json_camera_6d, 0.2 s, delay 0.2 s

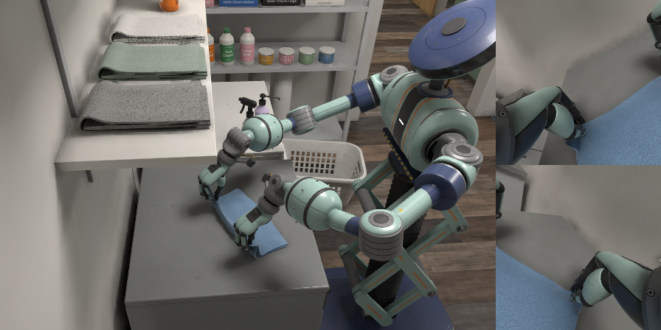R -115 110 1439, -2 78 62, -87 29 -40, 0, tips 15 36 125, 21 50 125, 3 48 125, -12 47 122. L -4 230 1298, -2 78 63, 87 -30 40, 1, tips 14 -37 125, 21 -54 126, 4 -53 127, -13 -47 122. Camera 1036, 2 -78 -62
{"right": {"position": [-0.115, 0.110, 1.439], "rotation": [0.492, 0.551, -0.674, -0.870, 0.291, -0.398], "gripper": 0.000, "thumb": [0.015, 0.036, 0.125], "index": [0.021, 0.050, 0.125], "middle": [0.003, 0.048, 0.125], "ring": [-0.012, 0.047, 0.122]}, "left": {"position": [-0.004, 0.230, 1.298], "rotation": [-0.499, -0.549, 0.670, 0.866, -0.299, 0.400], "gripper": 0.001, "thumb": [0.014, -0.037, 0.125], "index": [0.021, -0.054, 0.126], "middle": [0.004, -0.053, 0.127], "ring": [-0.013, -0.047, 0.122]}}

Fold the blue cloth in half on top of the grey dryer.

{"right": {"position": [-0.136, 0.134, 1.443], "rotation": [0.490, 0.554, -0.674, -0.871, 0.285, -0.399], "gripper": 0.000, "thumb": [0.020, 0.074, 0.106], "index": [0.018, 0.028, 0.115], "middle": [0.005, 0.039, 0.119], "ring": [-0.012, 0.048, 0.122]}, "left": {"position": [-0.026, 0.252, 1.300], "rotation": [-0.499, -0.550, 0.669, 0.866, -0.296, 0.402], "gripper": 0.000, "thumb": [0.020, -0.076, 0.106], "index": [0.019, -0.032, 0.115], "middle": [0.005, -0.039, 0.120], "ring": [-0.013, -0.046, 0.122]}}
